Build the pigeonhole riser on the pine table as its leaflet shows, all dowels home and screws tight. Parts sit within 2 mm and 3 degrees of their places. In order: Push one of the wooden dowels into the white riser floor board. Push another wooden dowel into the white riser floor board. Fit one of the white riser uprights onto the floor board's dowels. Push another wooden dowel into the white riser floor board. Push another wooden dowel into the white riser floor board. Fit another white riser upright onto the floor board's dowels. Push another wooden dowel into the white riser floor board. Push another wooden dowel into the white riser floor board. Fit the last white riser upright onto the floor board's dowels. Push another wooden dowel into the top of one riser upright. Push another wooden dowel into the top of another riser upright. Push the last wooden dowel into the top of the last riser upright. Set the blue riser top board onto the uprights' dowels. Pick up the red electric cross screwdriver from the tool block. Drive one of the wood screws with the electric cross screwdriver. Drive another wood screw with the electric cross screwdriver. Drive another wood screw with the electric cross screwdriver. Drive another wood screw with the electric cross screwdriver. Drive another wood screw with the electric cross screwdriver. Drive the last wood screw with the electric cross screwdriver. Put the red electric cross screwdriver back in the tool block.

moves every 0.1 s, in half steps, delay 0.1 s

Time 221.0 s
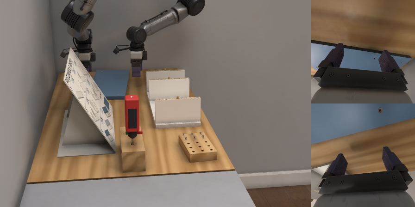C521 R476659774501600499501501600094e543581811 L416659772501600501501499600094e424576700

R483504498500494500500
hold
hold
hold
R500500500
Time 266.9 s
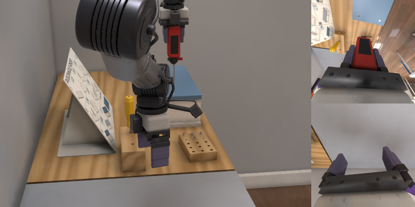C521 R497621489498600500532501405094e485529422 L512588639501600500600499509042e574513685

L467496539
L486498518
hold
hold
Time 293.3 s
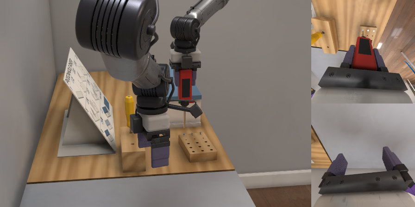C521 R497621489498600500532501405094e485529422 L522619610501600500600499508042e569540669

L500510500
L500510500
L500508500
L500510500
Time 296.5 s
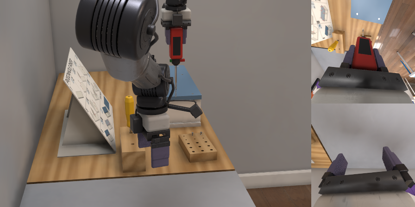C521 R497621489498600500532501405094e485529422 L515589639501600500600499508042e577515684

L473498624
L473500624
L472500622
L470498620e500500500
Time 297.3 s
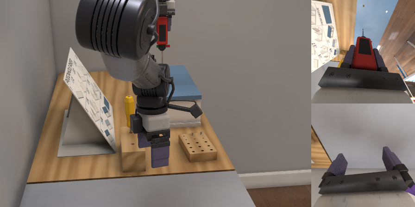C521 R497621489498600500532501405094e485529422 L504589689501600500600499508042e579507687

L478498576
L486498550
L495500522
L498498507
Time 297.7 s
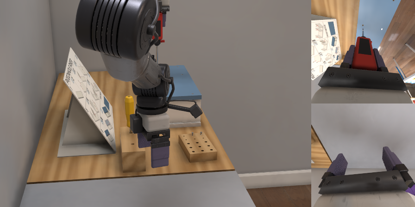C521 R497621489498600500532501405094e485529422 L500588706501600500600499508042e573508687

hold
hold
hold
L494506505
L490514510
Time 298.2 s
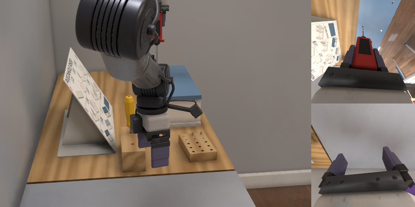C521 R497621489498600500532501405094e485529422 L499589707501600501600499508042e572508687

L491516507
L498512504
L500512500
L502510499
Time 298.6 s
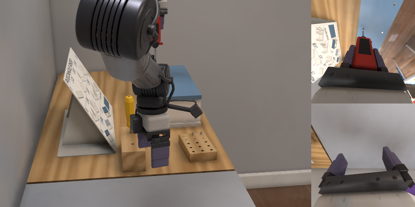C521 R497621489498600500532501405094e485529422 L498592709501600500600499508042e570510686

L502506499
hold
hold
L498498501
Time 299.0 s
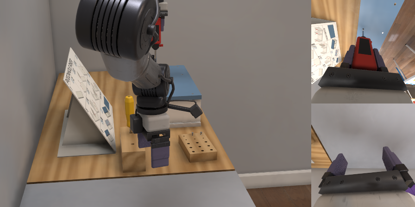C521 R497621489498600500532501405094e485529422 L498593708501600501600499508042e570511686

hold
L498504501
L498510501
L500516500
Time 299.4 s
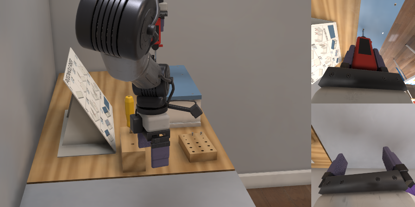C521 R497621489498600500532501405094e485529422 L498594709501600501600499508042e569511686

L499516498
L500512500
L499508498
hold
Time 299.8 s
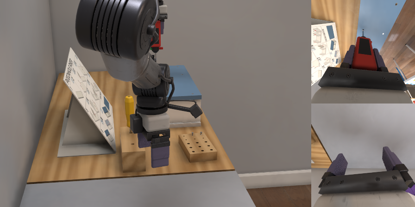C521 R497621489498600500532501405094e485529422 L498596709501600500600499508042e568512685

hold
hold
hold
L499512498
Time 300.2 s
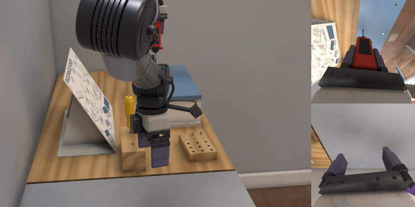C521 R497621489498600500532501405094e485529422 L498597709501600500600499509042e568513685

L499518498
L500522497
L502524496
L502526496
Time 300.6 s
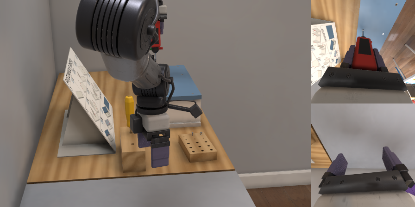C521 R497621489498600500532501405094e485529422 L498597709502600500600498509042e567513685

hold
L501526494
L501526494
L502526496
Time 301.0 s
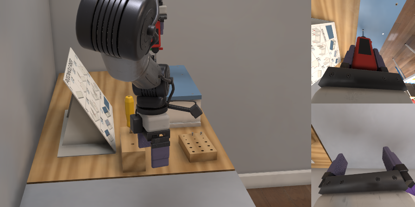C521 R497621489498600500532501405094e485530422 L498597709503600499600498509042e567513685

L502526496
hold
L501526494
L501526494
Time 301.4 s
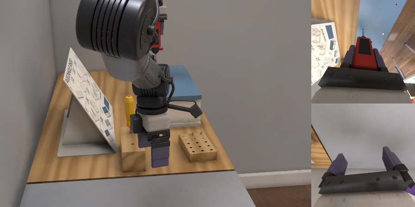C521 R497621489498600500532501405094e485530422 L498598709502600499600498509042e567513685

L501526494
L502526496
L502526496
L501528494
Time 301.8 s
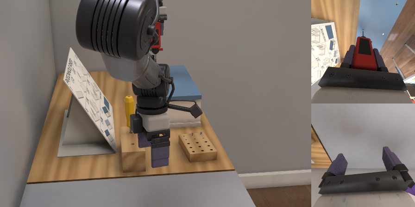C521 R497621489498600500532501405094e485529422 L498598709502600499600498509042e566513685

hold
hold
hold
L502526496
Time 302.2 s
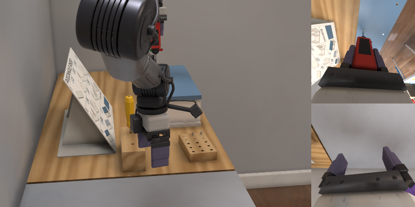C521 R497621489498600500532501405094e485529422 L498598709503600499600497509042e566514684

L502526496
hold
L501526494
L501528494
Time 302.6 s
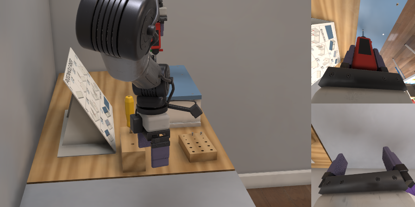C521 R497621489498600500532501405094e485529422 L498599709502600499600498509042e566514684

hold
hold
hold
L502526496
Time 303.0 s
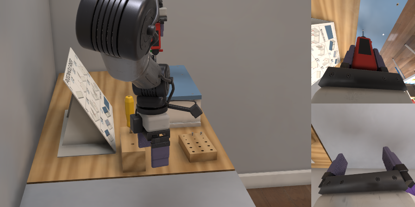C521 R497621489498600500532501405094e485529422 L498599709503600499600498509042e566514684

L502528496
hold
hold
L501526494
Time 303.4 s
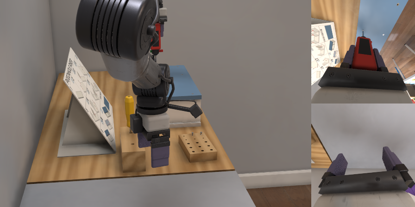C521 R497621489498600500532501405094e485529422 L498599709502600499600498510042e566514684

L501528494
hold
hold
hold
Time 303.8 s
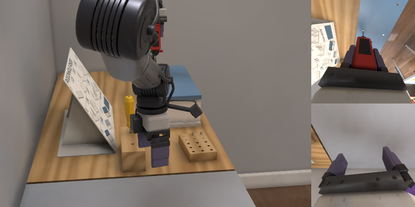C521 R497621489498600500532501405094e485529422 L498600709503600499600498510042e566514684

L502526496
L502528496
hold
hold
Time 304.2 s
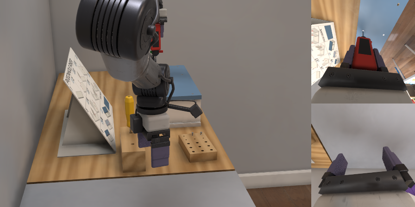C521 R497621489498600500532501405094e485529422 L498600709502600499600498510042e566514684

hold
L501528494
hold
hold
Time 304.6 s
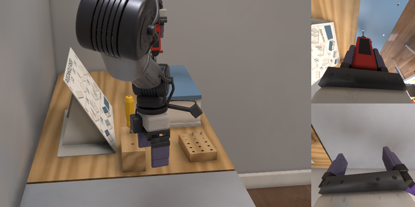C521 R497621489498600500532501405094e485529422 L498600709503600499599498510042e565515684

hold
L502528496
hold
hold
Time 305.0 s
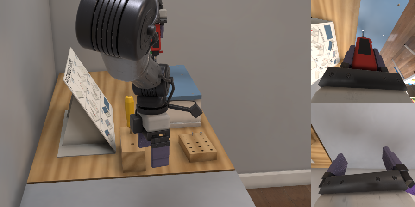C521 R497621489498600500532501405094e485529422 L498601709503600499599498511042e565515684

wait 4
L501522494
L502514493
L502498496
L504482492
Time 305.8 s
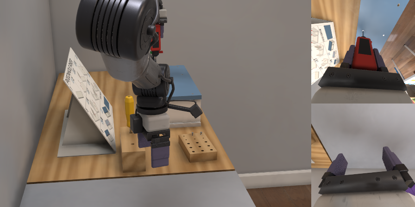C521 R497621489498600500532501405094e485530422 L498601709502600500599498511042e566515684

L512472467
L525472435
L538484409
L541494397
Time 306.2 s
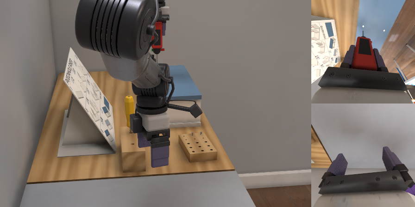C521 R497621489498600500532501405094e485529422 L500596702501600501600499508042e572511686

L543500390
L544504388
L547504389
L550502389
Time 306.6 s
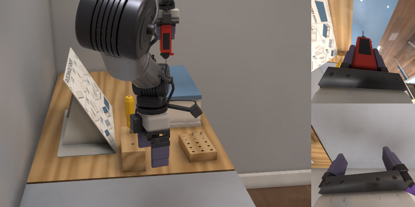C521 R497621489498600500532501405094e485529422 L509596679500600501600499508042e581509686

L550500389e525512493
L547498389
L545498386
L543498387
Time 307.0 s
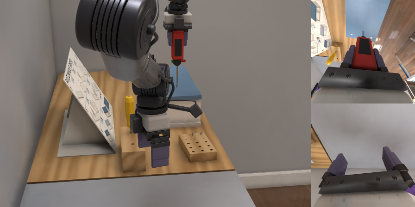C521 R497621489498600500532501405094e485529422 L519596656501600501600499508042e586511685

L543506390
L542516398
L541534407
L538550416
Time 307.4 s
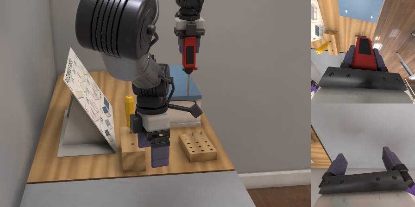C521 R497621489498600500532501405094e485529422 L528597633500600501600499508042e585518682

L533564426e495568461
L529570436
L521556453
L512536473
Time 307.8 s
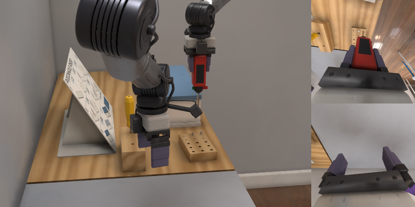C521 R497621489498600500532501405094e485529422 L535610617501600501600499508042e583532674

L504516489
hold
hold
hold
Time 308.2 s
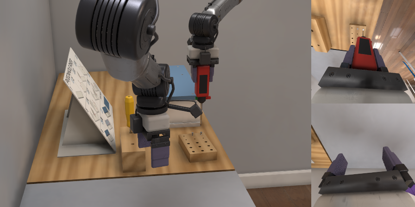C521 R497621489498600500532501405094e485529422 L536615613501600501600499508042e582536672

hold
L502514499
L503526498
L502526496
L497516500
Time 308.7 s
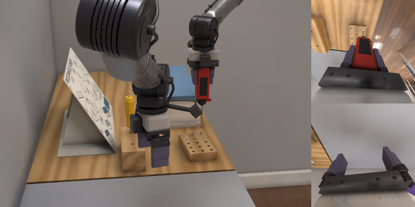C521 R497621489498600500532501405094e485529422 L537618613501600501600499508042e582537671

L498512501
L501510502
L501508502
L501510502
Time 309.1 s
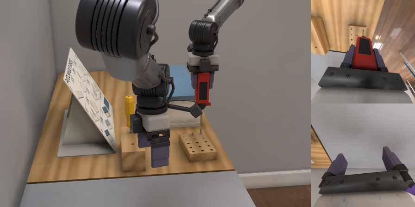C521 R497621489498600500532501405094e485529422 L536621613501600501600499508042e582538670

hold
hold
hold
hold
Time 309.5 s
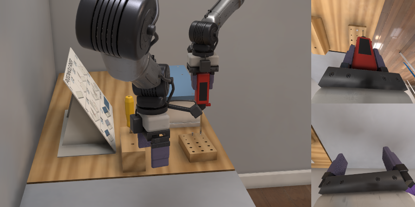C521 R497621489498600500532501405094e485529422 L536622613500600501600499509042e582538670

hold
hold
hold
hold
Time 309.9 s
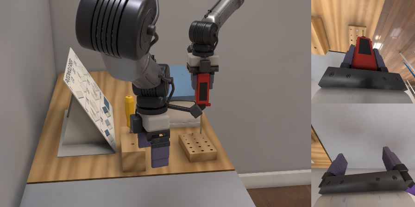C521 R497621489498600500532501405094e485529422 L536622613501600501600499509042e582538670

hold
L500500500
L497494500
L497482500
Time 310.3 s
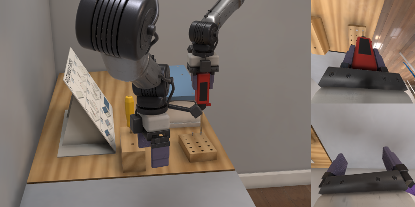C521 R497621489498600500532501405094e485530422 L536622613501600501600499509042e582538670

L497472500
L498464501
L500456503
L498442517499504498500
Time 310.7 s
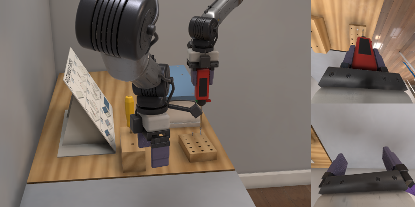C521 R497621489498600500532501405094e485529422 L536617613501600501600499508042e582536671

L496428534499506498500
L492418557500510500500
L491414573500514500500e535424538
L489420586500516500500
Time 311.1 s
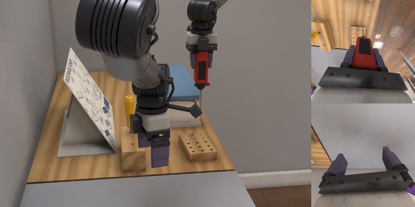C521 R497621489498600500532501405094e485529422 L535605618501600500600499505042e585526678

L488432594500516500500
L484454602501514502500
L484474609500514500500
L484490615500516500500
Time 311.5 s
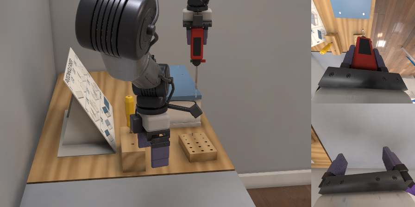C521 R497621489498600500532501405094e485529422 L533589639501600500600499493042e593509684

L486496621501516502500
L486500624503516500500
L486500624502516499500
L484500622500516500500
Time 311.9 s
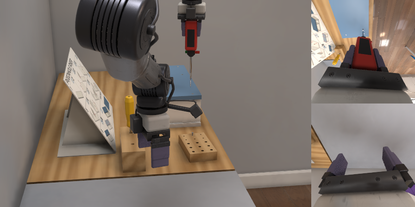C521 R497621489498600500532501405094e485529422 L530588664501600500598499482042e598500685

L484500622501514502500
L486500621503514500500
L487500620502516499500
L486500621500516500500
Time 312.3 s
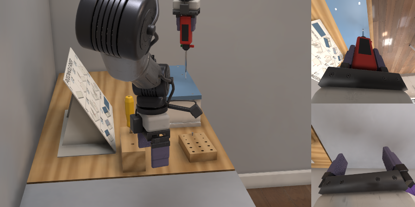C521 R497621489498600500532501405094e485529422 L528589689501600500596499471042e597498686

L484498625501516502500
L481498625503514500500
L483498623502514499500e450532501
L484498615500514500500
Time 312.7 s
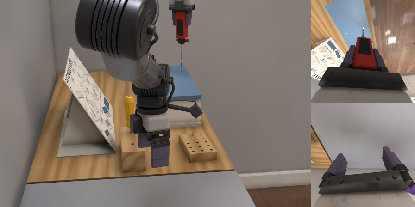C521 R497621489498600500532501405094e485529422 L525589715501600500592499460042e590501687

L488500607500514500500
L490498581503510500500
L494498551502506499500
L497498522502504499500
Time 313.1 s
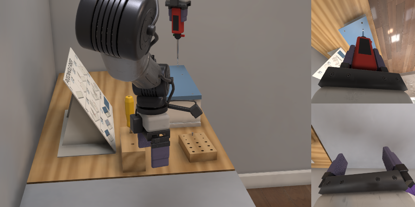C521 R497621489498600500532501405094e485530422 L522589737501600499588499452042e578507687

hold
L498498501
hold
hold
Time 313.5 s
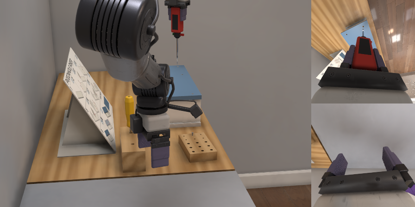C521 R497621489498600500532501405094e485530422 L522589740501600500587499450042e575508687

hold
L505504506
L508510514
L507512512
L502510506
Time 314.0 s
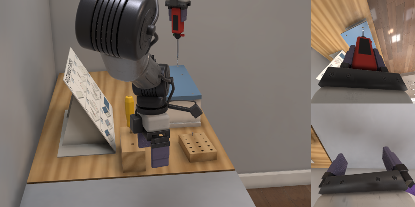C521 R497621489498600500532501405094e485530422 L523590741501600499587499450042e574509687

L501512502
L500512500
hold
L500500500
